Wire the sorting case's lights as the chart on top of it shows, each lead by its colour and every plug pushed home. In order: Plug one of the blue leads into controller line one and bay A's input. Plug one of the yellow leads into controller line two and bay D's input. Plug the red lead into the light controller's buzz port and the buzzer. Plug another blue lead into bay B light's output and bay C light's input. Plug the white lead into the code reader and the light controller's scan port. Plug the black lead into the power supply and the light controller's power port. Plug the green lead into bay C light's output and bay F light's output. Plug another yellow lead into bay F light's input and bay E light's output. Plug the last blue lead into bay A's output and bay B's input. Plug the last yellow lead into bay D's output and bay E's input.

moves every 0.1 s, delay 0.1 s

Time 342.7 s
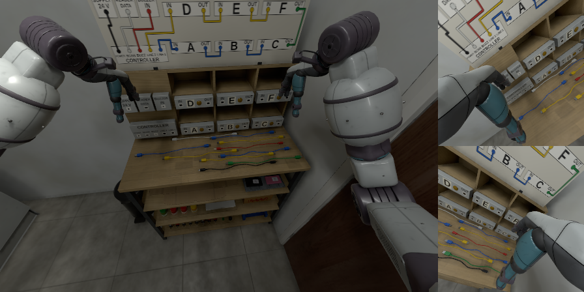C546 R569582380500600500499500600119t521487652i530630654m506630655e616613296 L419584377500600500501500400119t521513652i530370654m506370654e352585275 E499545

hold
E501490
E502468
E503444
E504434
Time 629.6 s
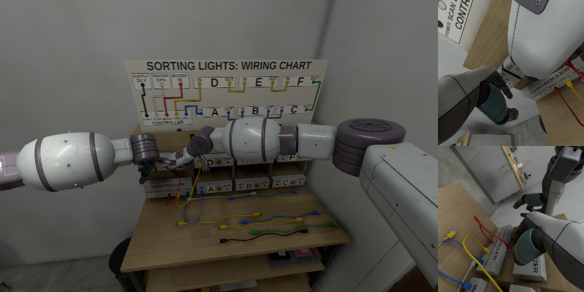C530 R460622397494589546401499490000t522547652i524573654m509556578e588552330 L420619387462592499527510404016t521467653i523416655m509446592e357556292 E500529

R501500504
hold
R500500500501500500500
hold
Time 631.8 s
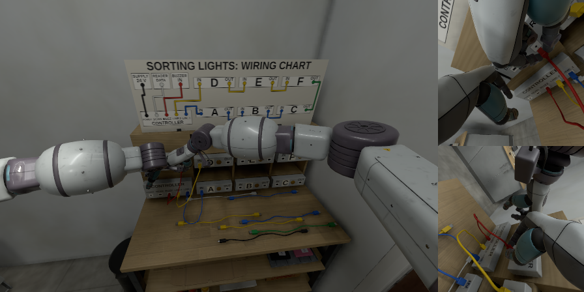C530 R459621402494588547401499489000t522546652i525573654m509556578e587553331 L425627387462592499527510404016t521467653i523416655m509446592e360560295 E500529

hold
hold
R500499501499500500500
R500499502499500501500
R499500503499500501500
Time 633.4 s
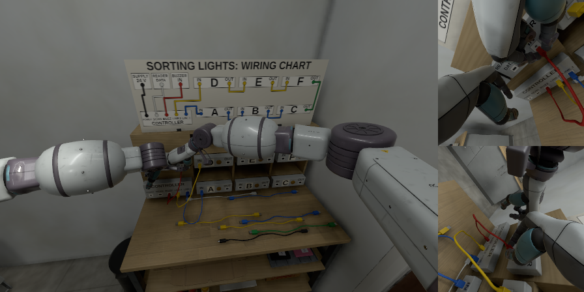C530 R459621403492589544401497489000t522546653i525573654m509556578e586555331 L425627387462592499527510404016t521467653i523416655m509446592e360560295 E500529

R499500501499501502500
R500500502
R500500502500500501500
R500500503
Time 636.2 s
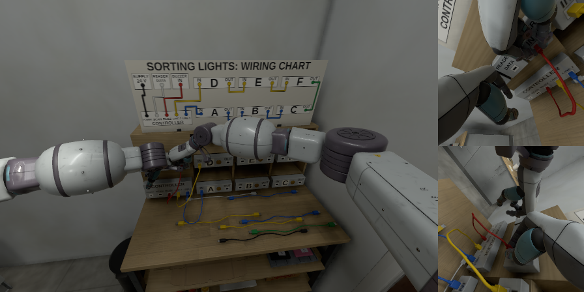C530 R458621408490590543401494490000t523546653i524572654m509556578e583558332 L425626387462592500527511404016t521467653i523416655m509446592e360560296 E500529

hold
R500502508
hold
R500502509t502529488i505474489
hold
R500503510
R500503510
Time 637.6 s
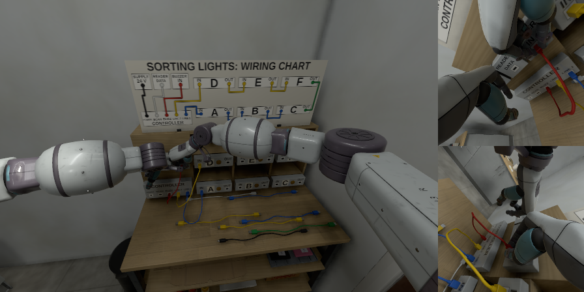C530 R458621408490590543401494490000t525546653i524572654m509556578e583558332 L425626387462592500527511404016t521467653i523416655m509446592e360560296 E500529

R500501503
R500501502
R500501501
hold
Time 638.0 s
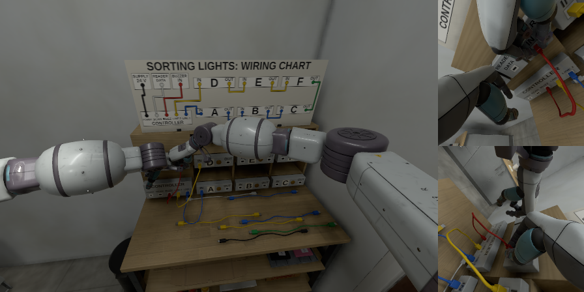C530 R458621408490590543401494490000t524547653i524572654m509556578e584558332 L425627387462592499527511404016t521467653i523416655m509446592e360560296 E500529

R499501500
hold
hold
R500500499
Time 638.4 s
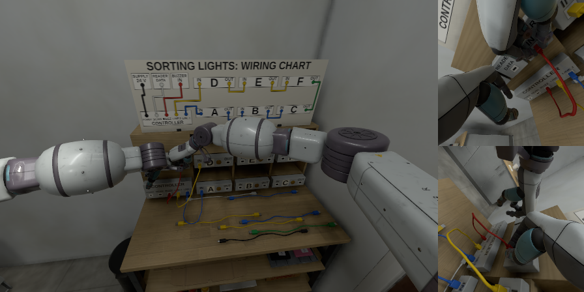C530 R458621407490590543401494490000t523547653i524572654m509556578e584558331 L425627387462592499527511404016t521467653i523416655m509446592e360560295 E500529

R500500498
hold
hold
hold
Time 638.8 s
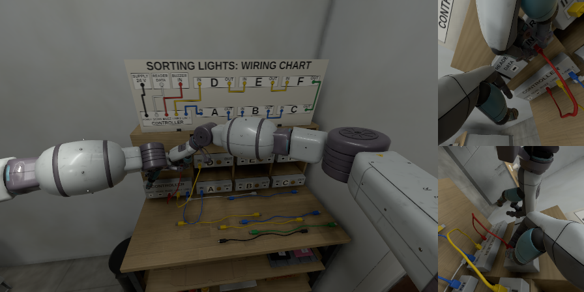C530 R458621407491590543401494490000t523547653i525573654m509556578e585558331 L425627387462592499527510404016t521467653i523416655m509446592e360560295 E500529

Rt502515495i503485495
R499500500t501500500i500499500
Rt500499500i500501500
hold
Rt500500499i500501499
hold
Rt500496500i499505500m500500501
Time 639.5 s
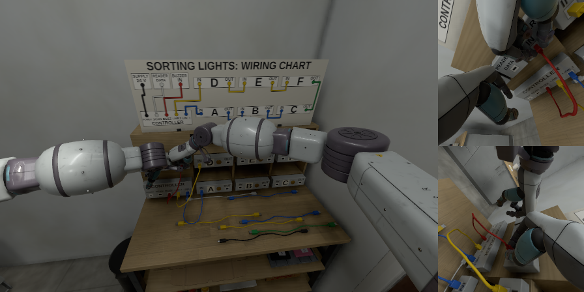C530 R458621407491590543401494490001t523544653i524575654m509556578e584558331 L425627387462592499527510404016t521467653i523416655m509446592e360560295 E500529

Rt499491500i499506500m500500502
Rt499491501i499505501m500499505
Rt499495501m500499507
Ri500500501m500499510
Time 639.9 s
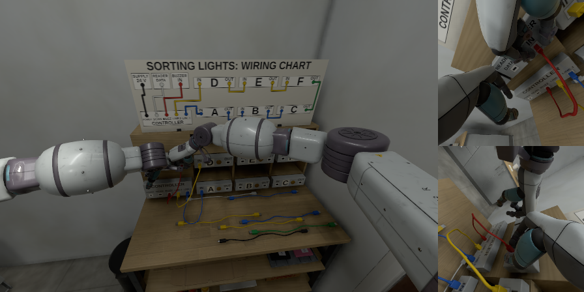C530 R458621407491590543401494490012t522535653i523581655m509555583e584558331 L425627387462592499527510404016t521467653i523416655m509446592e360560295 E500529

R500500500i500499500
Rm500500506
hold
hold
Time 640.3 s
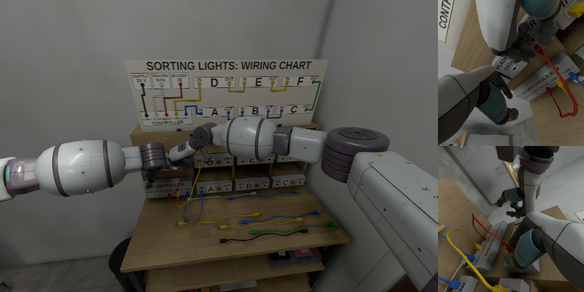C530 R458621407491590543401494490012t521535654i523580655m509555592e584558331 L425627387462592499527510404016t521467653i523416655m509446592e360560295 E500529

R500499500 L500500498
R500498499 L500500494500501500500
R500496498e501493500 L500501489500502500500e494497494
R500494498 L499501483500502500500
R500492497 L498500477500503500500
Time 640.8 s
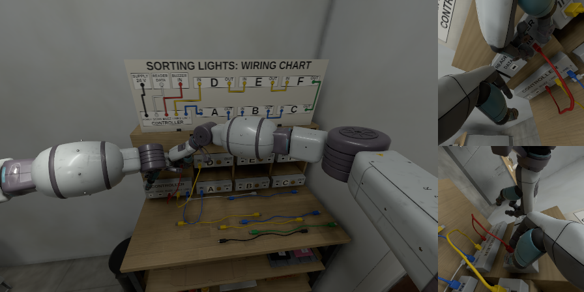C530 R458620406491590543401494490012t521535654i523580655m509555592e585555331 L425627384462592500525511404016t521467653i523416655m509446592e357559293 E500529

R501491496 L497500471500504500500
R501489496 L496500466500504500500e483498477
R501488496 L497500463500505500500
R501489495 L497500463500505500500
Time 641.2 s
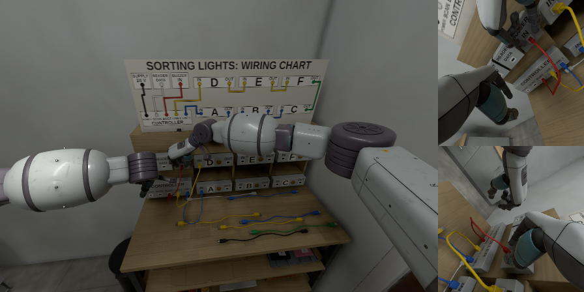C530 R458616405490590543401494490012t521535654i523580655m509555592e586553331 L424627371462592503519511403016t521467653i523416655m509446592e351559284 E500529

R501491495 L497502463499505500500
R501490495 L497501465499505500500e485498476
R503489492500501500500 L497501468499505500500
R511492486500504499500 L496503473499506501500
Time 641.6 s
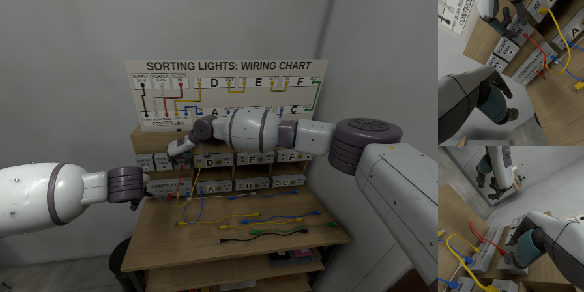C530 R459611403491590543401494490012t521535654i523580655m509555592e588550330 L422627356462592506512512401016t521467653i523416655m509446592e344559273 E500529

R517491480501506499500e522477492 L496504479499506501500
R523493476501508499500 L496505484499507502500
R524495474501508499500 L496507487499507502500
R524495474501508499500 L495507489500507502500
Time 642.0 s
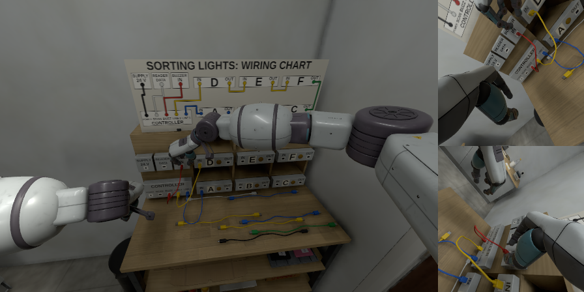C530 R467608394496589546400496500012t521535654i523580655m509555592e599541326 L421629348460591509501511401016t521467653i523416655m509446592e340559265 E500529

R524496475501509499500 L496507490500507502500
R523500475501510499500 L496505492500505501500
R522505475501510498500e519498490 L498503495499503501500
R522510475501511498500 L499501498
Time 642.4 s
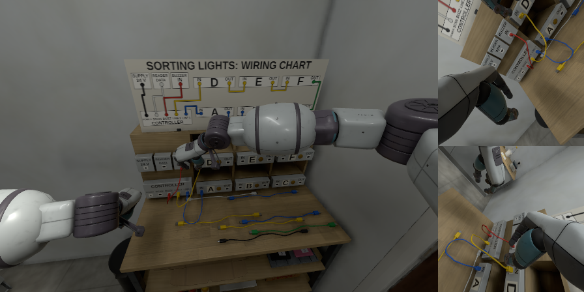C530 R477607383503588548401496513012t521535654i523580655m509555592e609539321 L419631344459590513493511401016t521467653i523416655m509446592e338560259 E500529

R523513476502512498500 L500500500500501500500
R522517476501512498500
R520515476502511498500
R519512477502511498500e510508495
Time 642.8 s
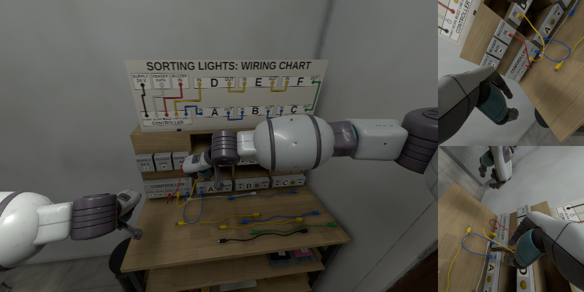C530 R486612374512587548404498528012t521535654i523580655m509555592e614543319 L419632344459590513491510401016t521467653i523416655m509446592e337560259 E500529

R517513478501510498500
R514510482501508498500
R512509486501507499500
R508506491501505499500
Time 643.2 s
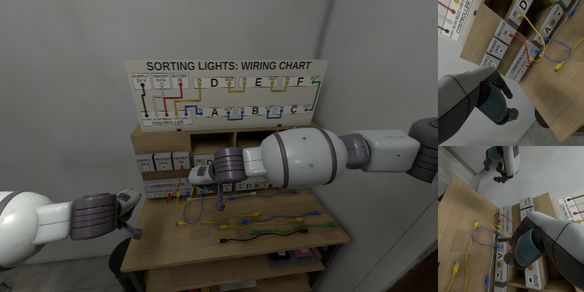C530 R493617365521585548409499541012t521535654i523580655m509555592e618547317 L419631344459590513491510401016t521467653i523416655m509446592e337560259 E500529

R504504494500503499500
hold
R500500499
hold
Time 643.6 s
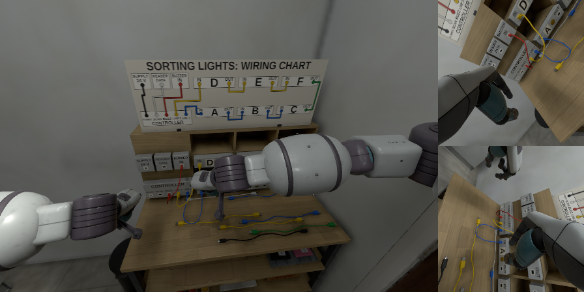C530 R496619362524585547411499546012t521535654i523580655m509555592e619549317 L419631344459590513491510401016t521467653i523416655m509446592e337560259 E500529

hold
hold
Re502513499
Re504529498
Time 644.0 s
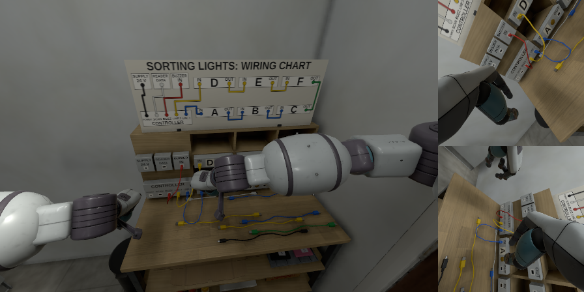C530 R496618362524585547411500546012t521535654i523580655m509555592e619551317 L419631344459590513491510401016t521467653i523416655m509446592e338560259 E500529

Re504538497
Re503538496
Re502537496
R500501500e500538495
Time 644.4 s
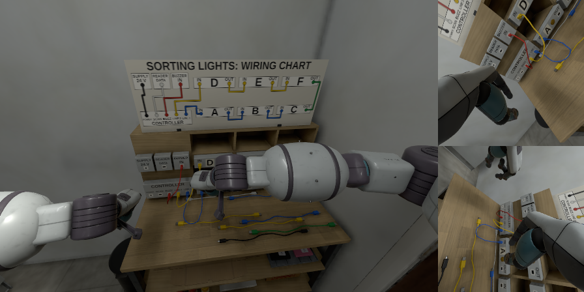C530 R496618362524585547411500546012t521535654i523580655m509555592e621566315 L419631344459590513491510401016t521467653i523416655m509446592e337560259 E500529

Re499539495 L499501500
Re497537494
Re495538493
Re494538492
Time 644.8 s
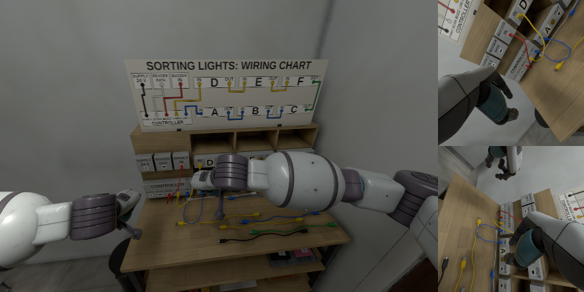C530 R496618362524585547411500546012t521535654i523580655m509555592e620582312 L419631344459590513491510401016t521467653i523416655m509446592e337560259 E500529

Re492538492
Re491538492
Re489537492
Re487537491
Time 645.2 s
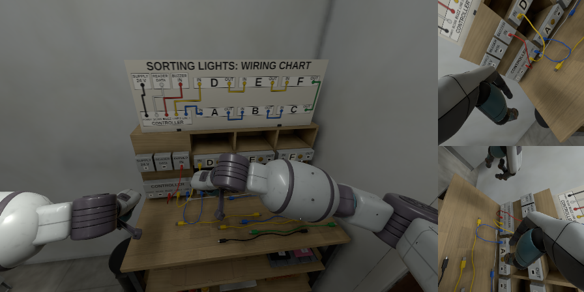C530 R496618362523585547411499546012t521535654i523580655m509555592e616598309 L419631344459590513491510401016t521467653i523416655m509446592e337560259 E500529

Re485537490
Re484536489
Re482536488
Re480536488
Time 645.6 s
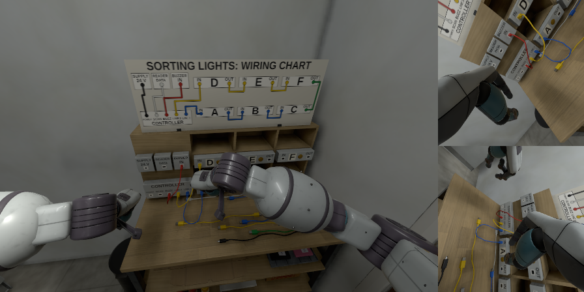C530 R496619362523585547411499546012t521535654i523580655m509555592e610613304 L419631344459590513491510401016t521467653i523416655m509446592e337560259 E500529

Re478535487
Re476534487
Re474533486
Re473533485
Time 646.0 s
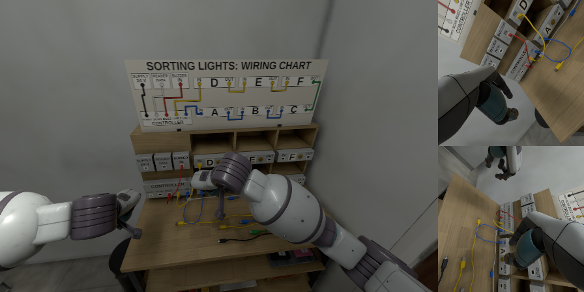C530 R496619362523585547411499546012t521535654i523580655m509555592e600628298 L419632344459590513491510401016t521467653i523416655m509446592e337560259 E500529

Re471531485
Re469529485
Re467528484
Re466526484
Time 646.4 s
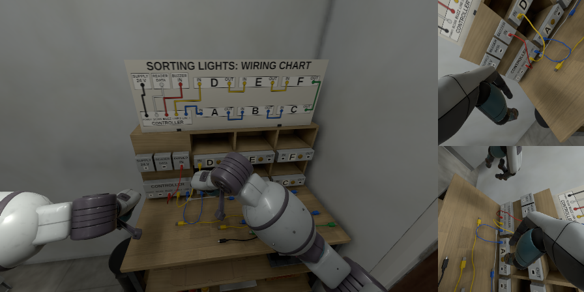C530 R496619362523585547411499546012t521535654i523580655m509555592e587641291 L419631344459590513491510401016t521467653i523416655m509446592e337560259 E500529

Re465524484
Re475516489
hold
hold
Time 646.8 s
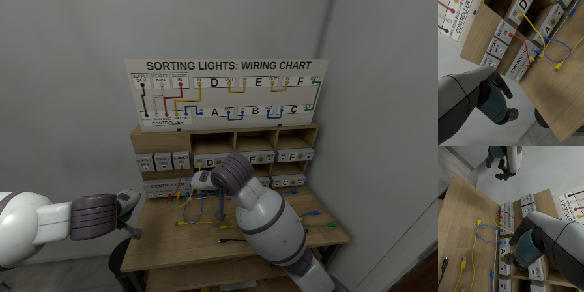C530 R496619362523585547411499546012t521535654i523580655m509555592e577648287 L419631344459590513491510401016t521467653i523416655m509446592e338560259 E500529

hold
hold
R500500500
R501500500t500497500i499503500 L500500500
R503501501 L501500500
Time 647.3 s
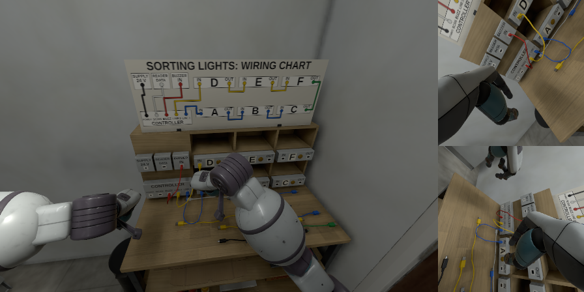C530 R496619362524585547411500546012t521535654i523581655m509555592e578648287 L419631344459590513491510401016t521467653i523416655m509446592e337560259 E500529

R506502502 L503500501
R508503502500501500500i500501500 L504500501500501500500
R511504503 L505501501
R513505504501501500500 L506501500500501501500
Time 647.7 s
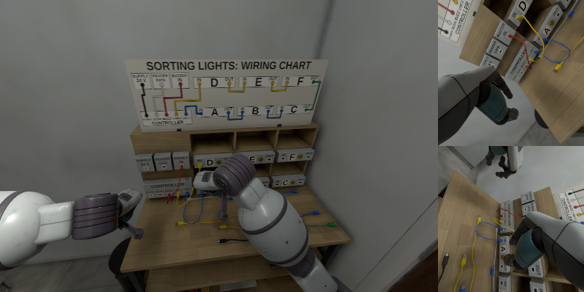C530 R499620363524585547412500547016t521533654i523583655m509555592e580648285 L420632344459590513491510401016t521467653i523416655m509446592e338560260 E500529

R516506504501501500500 L508501500500502501500
R520507505500502500500 L510501500
R523508506 L511501500500502501500
R526509507500502499500 L512501500500503501500e505498512
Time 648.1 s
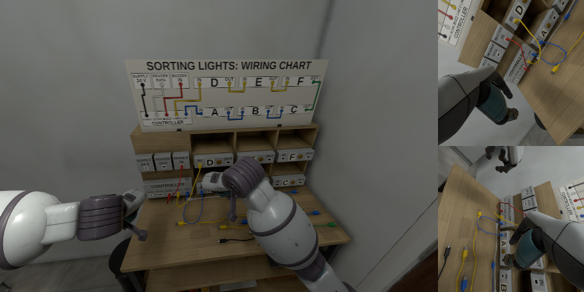C530 R506622365525585547412499548016t521533654i523583655m509555592e585649283 L423632344458590514489510401016t521467653i523416655m509446592e339561263 E500529

R530511507501502499500 L513502501500503501500
R532511507501502500500 L514501501500503501500
R534512508501503500500e522501481 L515502500500503501500
R535513508500503500500 L516502500500504501500
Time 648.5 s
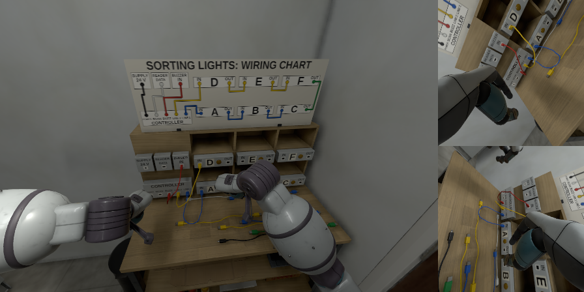C530 R521627368528584547414500551016t521533654i523583655m509555592e596649275 L430632344458589517483510402016t521467653i523416655m509446592e342561269 E500529

R535513509500503499500 L516502501499504501500
R535513509501503499500 L516503502499503501500
R535512509 L517502502500503501500
R535512509500502500500 L517502500500503501500
